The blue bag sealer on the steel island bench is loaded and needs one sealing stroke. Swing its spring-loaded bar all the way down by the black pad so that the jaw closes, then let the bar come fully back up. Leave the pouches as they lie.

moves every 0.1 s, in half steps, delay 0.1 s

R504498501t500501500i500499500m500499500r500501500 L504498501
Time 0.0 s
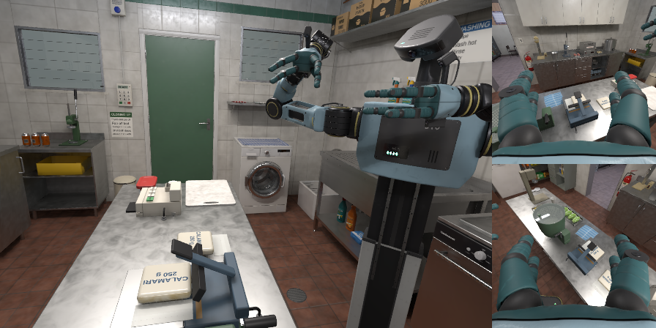C516 R530489445456550425413495548112t519434631i519566631m481566631r481434631e532516535 L564503385401507511511504599112t519566631i519434631m481434631r481566631e675546357

R499502498t500512500i500488500m500488500r500512500
R491506494500502500500
R477518484502504499500t500511500i500489500m500489500r500511500
R463528476503506497500t500511499i500490499m500490499r500510499 L504500501
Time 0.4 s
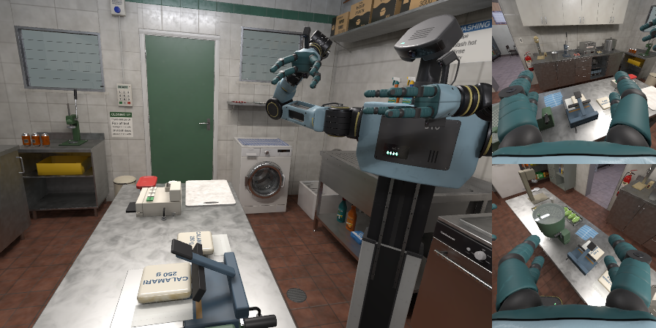C516 R528490444455550426413495549092t519446631i519554632m481554632r481446632e532516535 L564503386401507511511504599112t519566631i519434631m481434631r481566631e675546357

R445544463503508495500t500511500i500489500m500489500r500511500
R433560456506510493500t500511500i500489500m500489500r500511500
R426574450506512493500t500512500i500489500m500489500r500511500
R422586449506514493500t500512500i500489500m500489500r500511500
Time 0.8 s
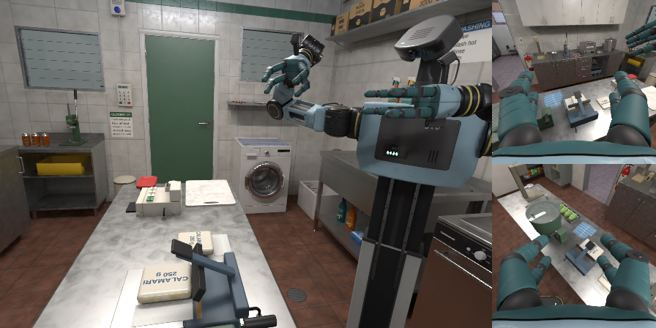C516 R517499437454554430415497553067t519460631i519542631m481542631r481458631e533515536 L565503385401507511511504599112t519566631i519434631m481434631r481566631e675546357

R424592448506516493500t500512500i500489500m500489500r500511500
R426598450506516493500t500512500i500488500m500488500r500512500
R428602451506516493500t500512500i500488500m500488500r500512500
R430604451506514493500t500512500i500488500m500488500r500512500
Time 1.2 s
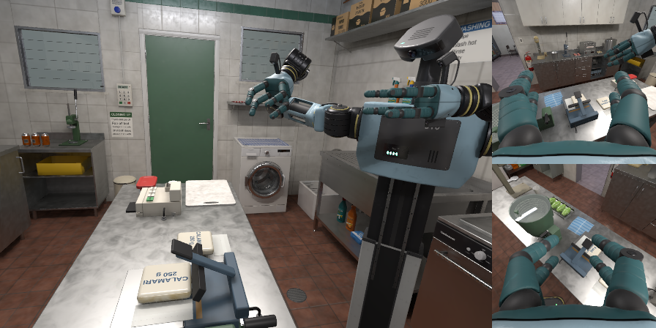C516 R504515428451559436420499560038t519475631i519529632m481529632r481471632e530513533 L564503385401507511511504599112t519566631i519434631m481434631r481566631e675546357

R432608452506514493500i500487500m500487500r500513500
R435610455508514494500t500506500i500488500m500488500r500512500
R437612457508516492500t500504500i500494500m500494500r500506500
R438612458508516492500t500504499i500495498m500495498r500505498
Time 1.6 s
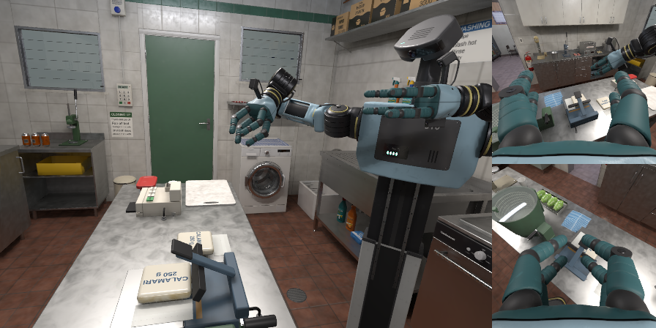C516 R492534420449564443425500566016t519484631i519516632m481516632r481484632e524515526 L564503385401507511511504599112t519566631i519434631m481434631r481566631e675546357

R438612458506514493500t500509497i500488495m500488495r500512495
R440612458506514493500t500501500i500499500m500499500r500501500
R444612461506514493500t500498501
R447610464506514493500
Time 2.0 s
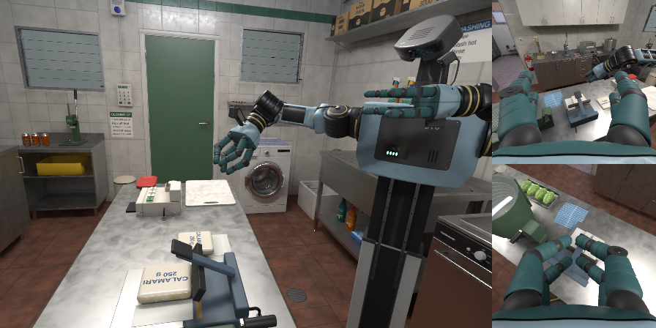C516 R482552412448569449431500572008t519488631i519512630m481512630r481488630e517522516 L564503385401507511511504599112t519566631i519434631m481434631r481566631e675546357

R449606466506514493500
R452602469506514493500
R455598472505512495500
R459592475505512495500e487540447
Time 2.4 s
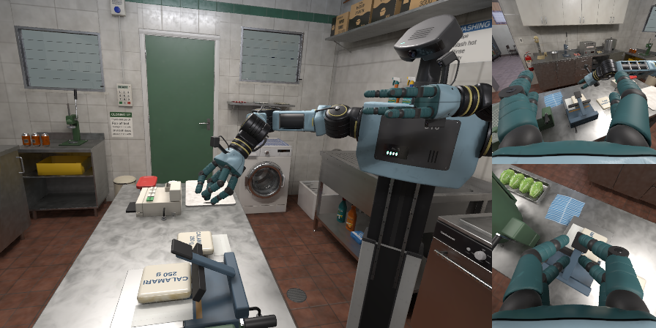C516 R473570407448573456436501577012t519486631i519514631m481514631r481486631e514530507 L564503385401507511511504599112t519566631i519434631m481434631r481566631e675546357

R462584478505510495500
R465576483503510495500
R471568484503508497500
R474562489503508497500
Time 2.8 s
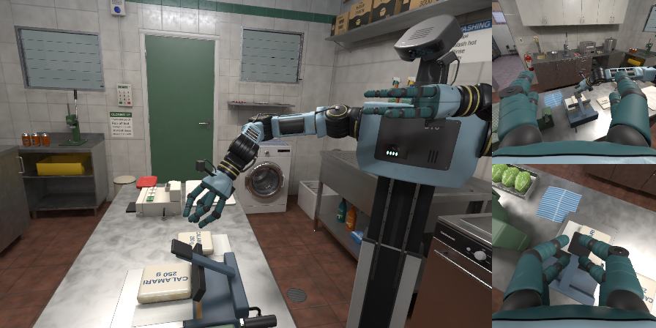C516 R466583403448576461441501580013t519486631i519514631m481514631r481486631e513536500 L564503385401507511511504599112t519566631i519434631m481434631r481566631e675546357

R478552490502506499500
R481544493502506499500
R487534495
R490526498502504499500
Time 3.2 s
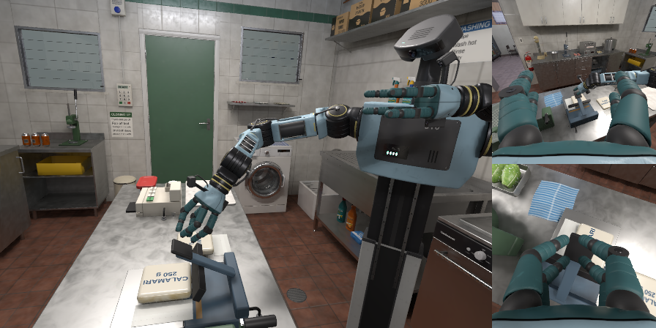C516 R463592402448577464443500582013t519486631i519514631m481514631r481486631e513539495 L564503385401507511511504599112t519566631i519434631m481434631r481566631e675546357

R494518499
R498510500
R500504500
hold
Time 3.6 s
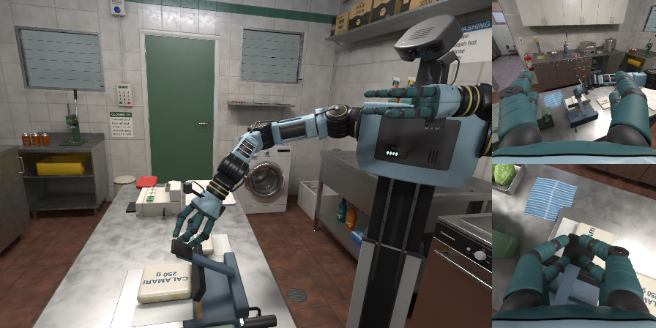C516 R461594401448578465444500583013t519486631i519514631m481514631r481486631e513541493 L564503385401507511511504599112t519566631i519434631m481434631r481566631e675546357

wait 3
R504498501
R506496501
hold
R506496501
hold
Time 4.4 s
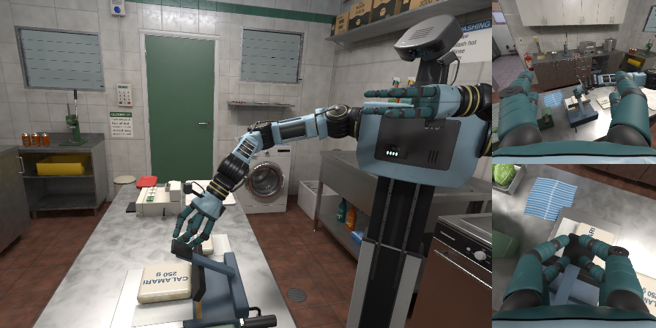C516 R462594401448578465444500583013t519486631i519514631m481514631r481486631e513540494 L564503386401507511511504599112t519566631i519434631m481434631r481566631e675546357

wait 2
R500502500
R496508499
R490516498
R484522498
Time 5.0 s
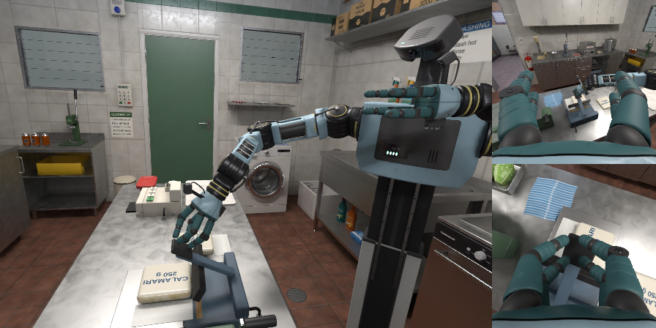C516 R461595401448578465444500583013t519486631i519514631m481514631r481486631e513541493 L564503386401507511511504599112t519566631i519434631m481434631r481566631e675546357

R478532497
R476540496
R476546496
R476548496
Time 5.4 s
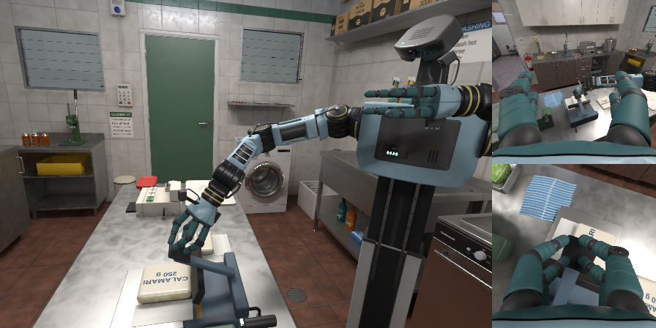C516 R457601400448578465444500583013t519486631i519514631m481514631r481486631e513544490 L565503386401507511511504599112t519566631i519434631m481434631r481566631e675546357

R480548497
R484548496
R488544499
R492538498
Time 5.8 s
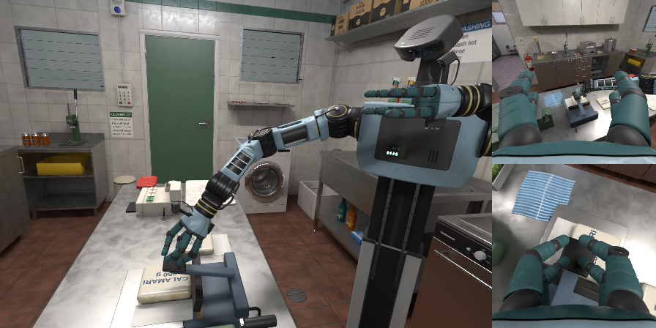C516 R453609400448578465444500583013t519486631i519514631m481514631r481486631e514547486 L565503385401507511511504599112t519566631i519434631m481434631r481566631e675546357

R494532500
R496526499m500502501
R498522500
R500518500
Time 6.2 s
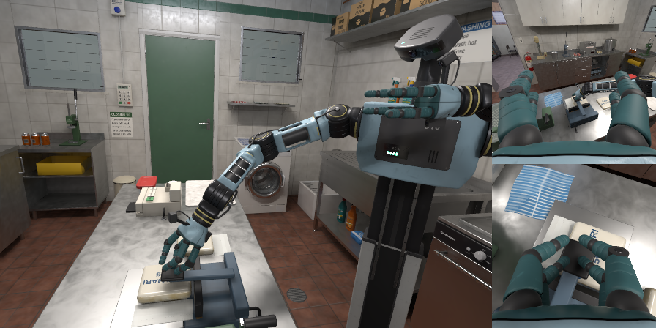C516 R452615399448578465444500583013t519486631i519514631m481514631r481486631e515549483 L565503386401507511511504599112t519566631i519434631m481434631r481566631e675546357

R500514500
R500514502m500502500
hold
hold
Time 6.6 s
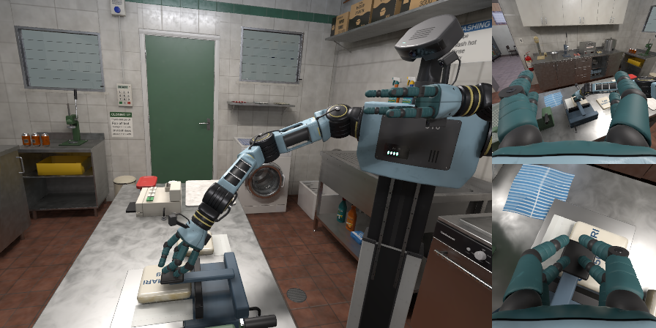C516 R452616399447577465444500583013t519486631i519514631m481514631r481486631e515550483 L565502386401507511511504599112t519566631i519434631m481434631r481566631e675546357

R500514502
Rm500501501
hold
Rr500498501
R501508502
R501500502m500501502
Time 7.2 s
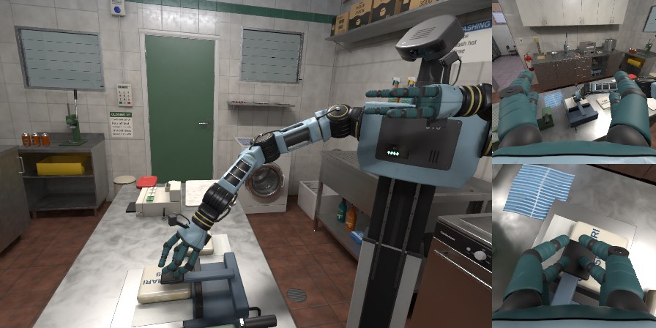C516 R452616399448578465444500583013t519486631i519514631m481515630r481486630e515550482 L565503385401507511511504599112t519566631i519434631m481434631r481566631e675546357

R505488503
R509470504
R513450505
R521436505
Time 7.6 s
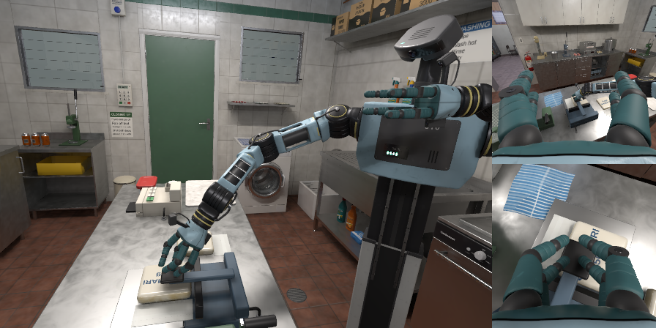C516 R452613399448578465444500583013t519486631i519514631m481514632r481485631e515548485 L564503385401507511511503599112t519566631i519434631m481434631r481566631e675546357

R527432507r500501500
R532432506m500501500
R533436506
R535442507
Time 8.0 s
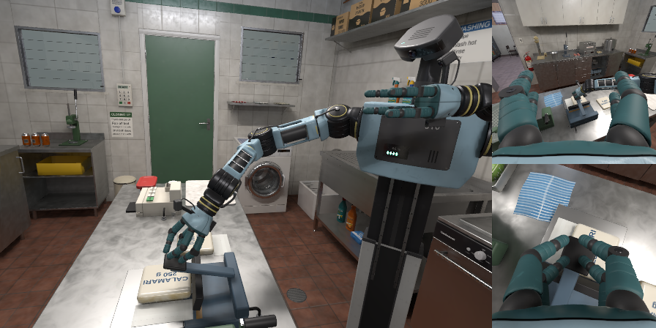C516 R456603400447578465444500583013t519486631i519514631m481515632r481486631e513544490 L565503386401507511511504599112t519566631i519434631m481434631r481566631e675546357

R535444509t500489500i500511500m500513499r500489500
R537444509t500477500i500523500m500528498r500477500
R542440513m500530498
R547436518m500517498
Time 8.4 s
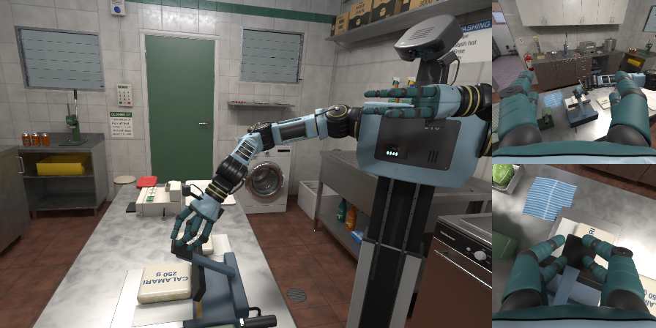C516 R462594402448578465444500583041t519471632i519528632m481531631r481473632e513540495 L564503385401507511511504599112t519566631i519434631m481434631r481566631e675546357

R555430526m500503500
R562426534m500496501
R568426542i500501500
R569430546
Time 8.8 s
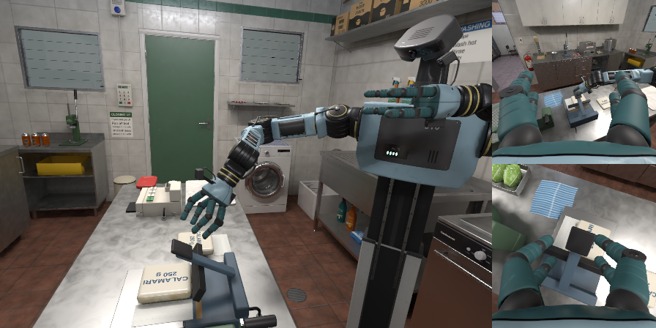C516 R470583406447577465444500583058t519463631i519537631m481539631r481463631e513534502 L564503385401507511511504599112t519566631i519434631m481434631r481566631e675546357

R566438548
R559448544
R548460537
R536472528
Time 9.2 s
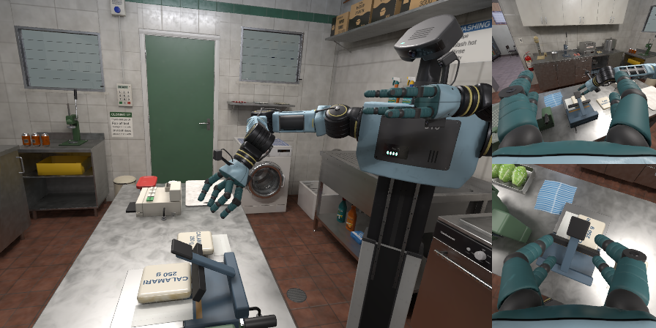C516 R480573414447577465444500583058t519463631i519537631m481538631r481463631e515528510 L565503386401507511511504599112t519566631i519434631m481434631r481566631e675546357

R524482518
hold
hold
hold
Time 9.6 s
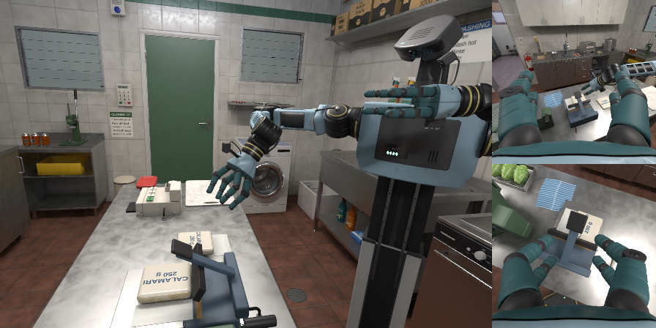C516 R484570417448578465444500583058t519463631i519537631m481537631r481463631e516526513 L564503385401507511511504599112t519566631i519434631m481434631r481566631e675546357

hold
hold
hold
hold
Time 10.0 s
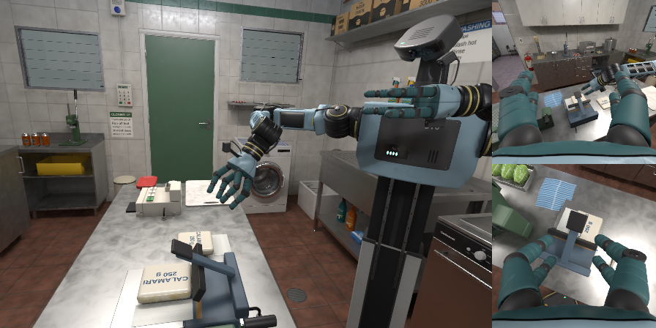C516 R484570417448578465444500583058t519463631i519537631m481537631r481463631e516526513 L564503386401507511511504599112t519566631i519434631m481434631r481566631e675546357

hold
hold
hold
hold
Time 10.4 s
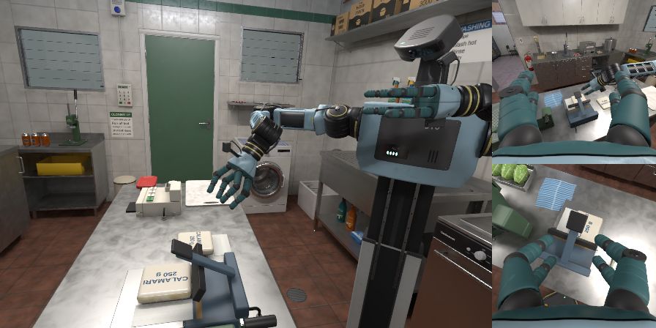C516 R484570417448578465444500583058t519463631i519537631m481537631r481463631e516526513 L564503386401507511511504599112t519566631i519434631m481434631r481566631e675546357

done
